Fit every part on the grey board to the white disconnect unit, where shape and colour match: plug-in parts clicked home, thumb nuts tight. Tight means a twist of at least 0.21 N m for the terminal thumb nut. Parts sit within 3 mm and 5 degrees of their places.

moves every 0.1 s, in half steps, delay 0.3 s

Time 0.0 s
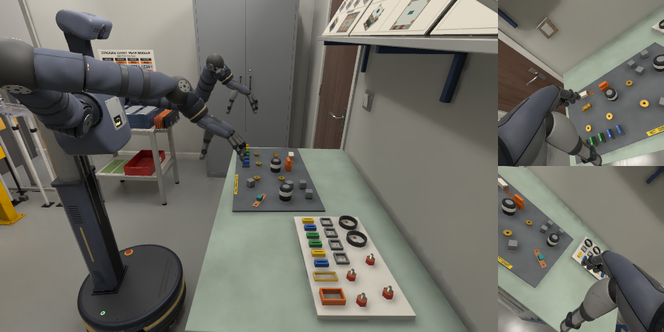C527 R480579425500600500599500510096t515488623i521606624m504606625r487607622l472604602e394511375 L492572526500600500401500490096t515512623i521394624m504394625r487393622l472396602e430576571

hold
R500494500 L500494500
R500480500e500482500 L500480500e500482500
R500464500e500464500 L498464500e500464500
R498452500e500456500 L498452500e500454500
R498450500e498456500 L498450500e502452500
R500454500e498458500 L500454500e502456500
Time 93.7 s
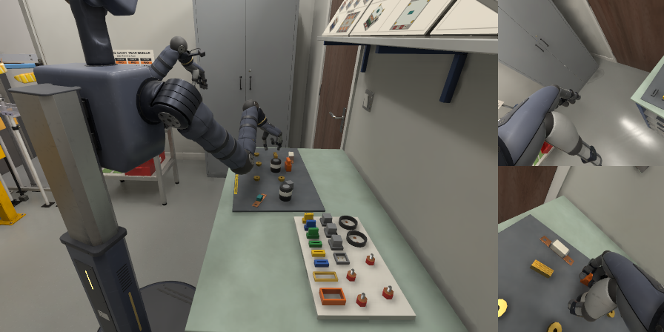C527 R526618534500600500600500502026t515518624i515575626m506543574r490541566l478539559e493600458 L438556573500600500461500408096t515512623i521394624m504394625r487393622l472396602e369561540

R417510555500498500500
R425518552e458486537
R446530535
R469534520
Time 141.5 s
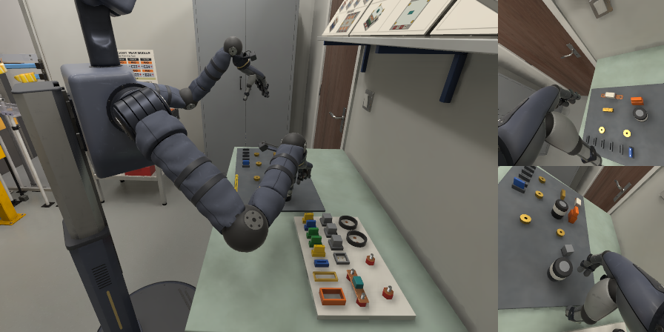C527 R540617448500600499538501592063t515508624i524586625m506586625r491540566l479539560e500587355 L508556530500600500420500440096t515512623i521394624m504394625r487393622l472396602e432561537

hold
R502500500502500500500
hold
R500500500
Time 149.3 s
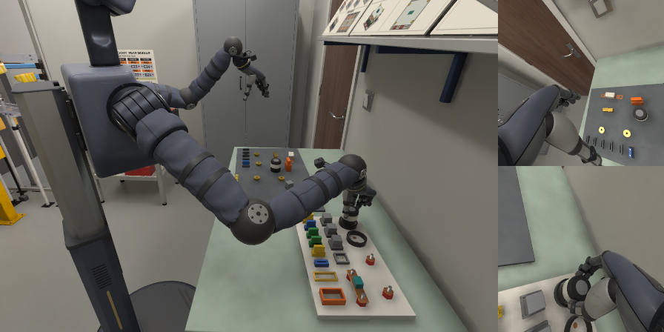C527 R582624417500600499571501571040t515519624i524573625m506574625r490543556l478542551e503582353 L508556530500600500420500440096t515512623i521394624m504394625r487393622l472396602e432561537

hold
R500504500
R500498500
R500494500
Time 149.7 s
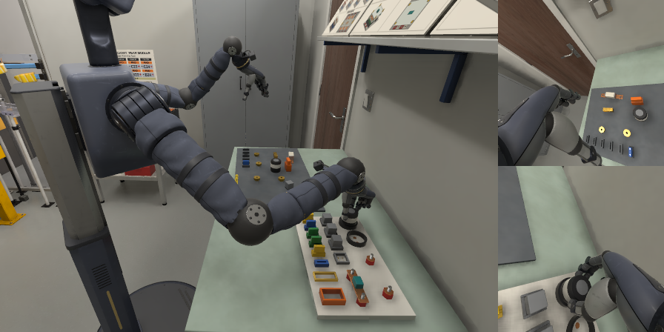C527 R582625417501600500571500571039t515519624i524573625m506574625r490543556l478542551e502583354 L508556530500600500420500440096t515512623i521394624m504394625r487393622l472396602e432561537

R500492500
hold
hold
R498496500t501519496i499491498m500491498
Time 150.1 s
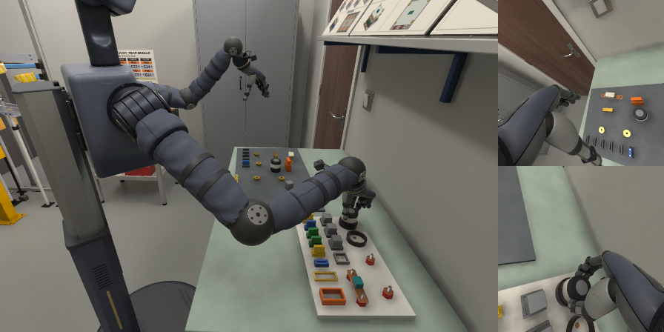C527 R582625417500600499571501571040t515519624i524573625m506574625r490543556l478542551e502583353 L508557530500600500420500440096t515512623i521394624m504394625r487393622l472396602e432561537

R498498500t500501500i500499500m500499500
Rt500499500i500502500m500501500
R498494500t500498500i500503500m500503500
R495474507500498502500t500497500i500504500m500504500
R491452516t500492500i500507500m500508500r500499502l500499501
R478446541500496500500t500490500i500509500m500509500r500497503l501498505
R463454571500494500500t500493500i499507500m500506500r500498506l500499503
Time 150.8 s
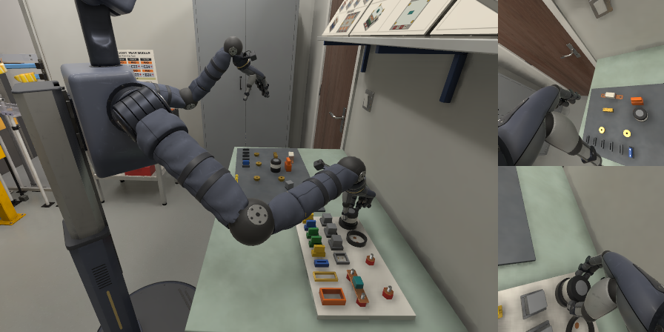C527 R582624417500600499571500571044t515516625i524575625m506576625r490543556l478542551e502582353 L508556530500600500420500440096t515512623i521394624m504394625r487393622l472396602e432561537

R454472589500494500500t500498500r500499504l501498505
R451490593500494500500l500500503
R450500596500492500500r500500502
R450502596500492500500r500500502l500500502
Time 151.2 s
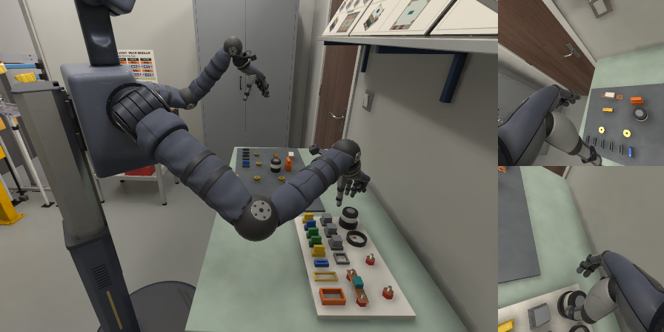C527 R578614426500600500568500573062t515507625i524584626m506585625r490540559l478541554e505581356 L508556530500600500420500440096t515512623i521394624m504394625r487393622l472396602e432561537

R450504596500492500500r500500502
R452504595500494500500r500500502
R452504595500494500500r500500502l501500501
R449504594500492500500r500500502
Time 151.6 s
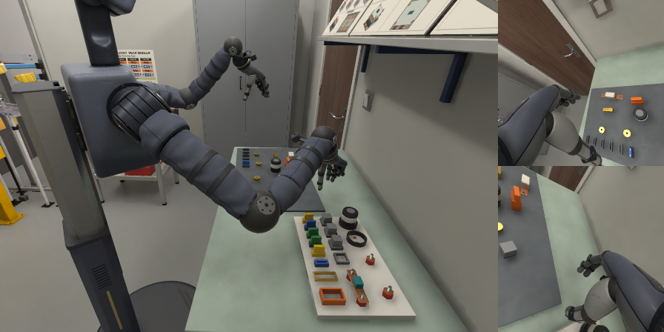C527 R567613447500600499564500576063t515507625i524585626m506585625r490540563l478540557e507585366 L508556530500600500420500440096t515512623i521394624m504394625r487393622l472396602e432561537

R449504594502492500500l500499501
R452504595502492500500l500499501
R452504595500492500500
R452504595500494500500
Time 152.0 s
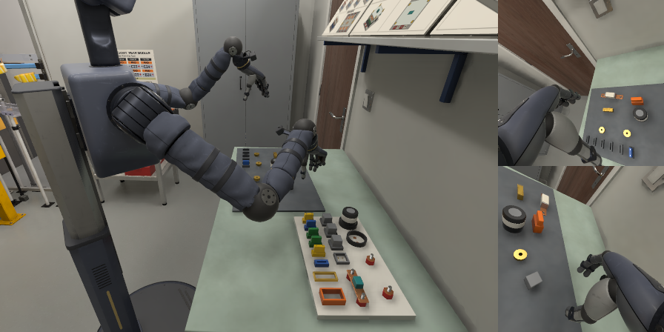C527 R555614471500600499560500580063t515507625i524585626m506585625r490540565l479540559e507590385 L508556530500600500420500440096t515512623i521394624m504394625r487393622l472396602e432561537

R450504596500494500500
R449504594502492500500
R451506591502492500500
R455512584500494500500
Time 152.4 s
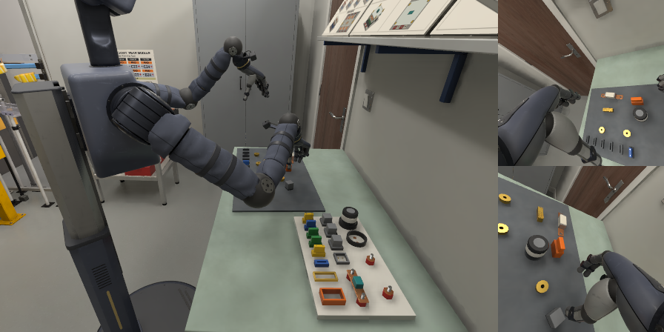C527 R545615489500600499556501583063t515507625i524585626m506585625r490540566l479539560e506591398 L508556530500600500420500440096t515512623i521394624m504394625r487393622l472396602e432561537

R466518566500496500500
R476522543502496500500
R488514521
hold
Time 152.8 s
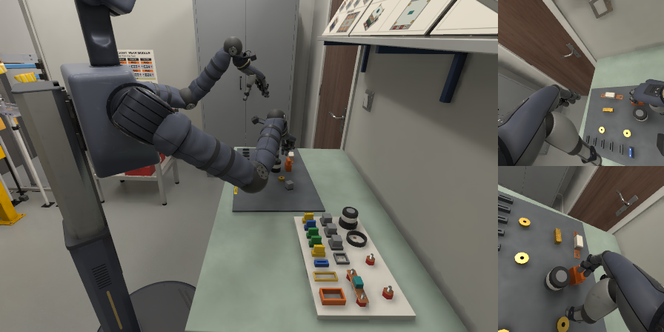C527 R534617511499600499551501586063t515508625i524585626m506585625r490540566l479539560e502590417 L508556530500600500420500440096t515512623i521394624m504394625r487393622l472396602e432561537

hold
R500500498
hold
hold
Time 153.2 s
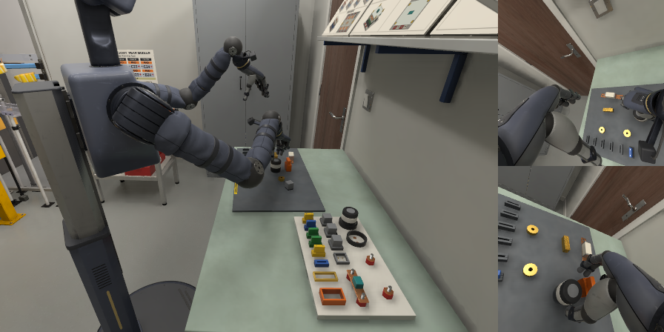C527 R531619516500600500550500587063t515508625i524585626m506585625r490540566l479539560e500590419 L508556531500600500420500440096t515512623i521394624m504394625r487393622l472396602e432561537

R500500500
R502502500
hold
hold
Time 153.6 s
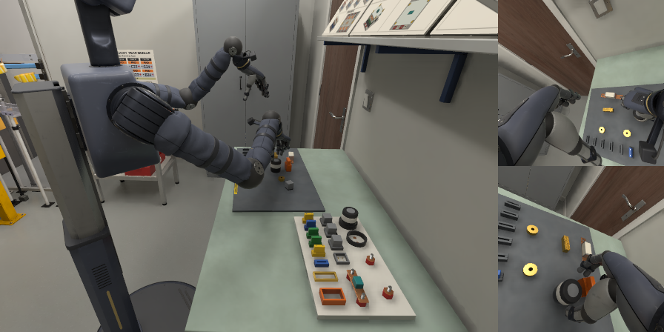C527 R531619515500600500550500587063t515508625i524585626m506585625r490540566l479539560e500590419 L508556531500600500420500440096t515512623i521394624m504394625r487393622l472396602e432561537

hold
R498514500
R496530501
R496536499
R500532498
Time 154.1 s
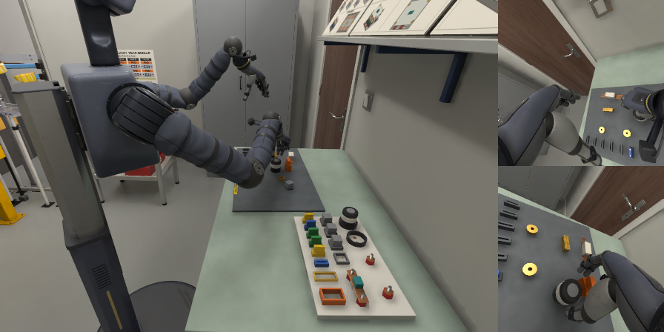C527 R532620515500600500550500587063t515508625i524585626m506585625r490540566l479539560e500590419 L508556530500600500420500440096t515512623i521394624m504394625r487393622l472396602e432561537

R500520500
hold
hold
hold
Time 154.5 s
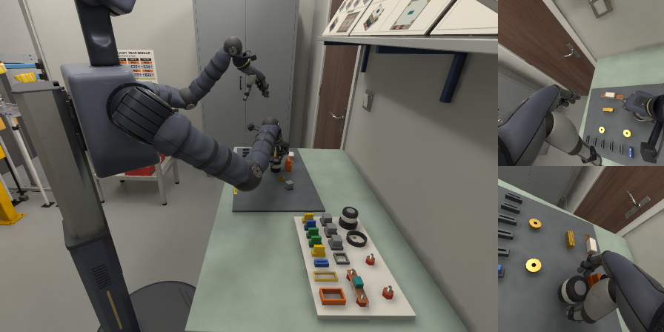C527 R531627515500600500550500587063t515508625i524585626m506585625r490540566l479539560e499593418 L508556530500600500420500440096t515512623i521394624m504394625r487393622l472396602e432561537

Rt500504500i500495500m500495500
hold
Rt500504500m500495500
Rt500504500i500495500m500495500
Rt500504500i500495500m500495500
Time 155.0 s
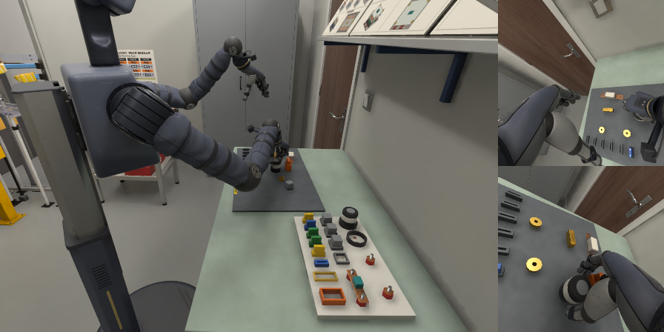C527 R531627516500600500550500587059t515509625i524583626m506583626r490540566l479539560e498593418 L508556530500600500420500440096t515512623i521394624m504394625r487393622l472396602e432561537

Rt500504500i500495500m500495500
Rt500504500i500495500m500495500
Rt500504500i500495500m500499500
Rt500504500i500495500
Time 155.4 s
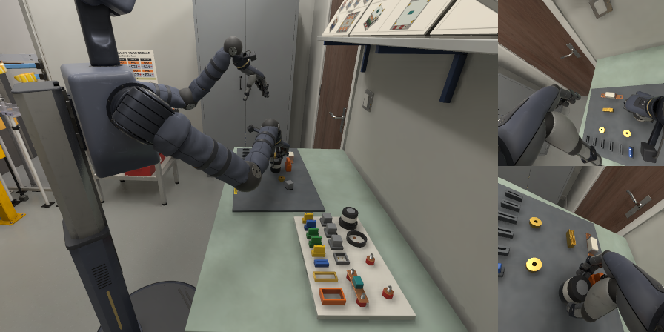C527 R531627516500600500550500587048t515514625i524577626m506577626r490540566l479539560e498593418 L508556530500600500420500440096t515512623i521394624m504394625r487393622l472396602e432561537

R500500498t500504499i500498499m500497499l500500499
Rt501510498i499495499m500493498r500500498l500501498
Rt501517497i499492498m500490497r500500497l501500497
Rt501517497l501501497
Rt501518497i499491498m500490498r500500497
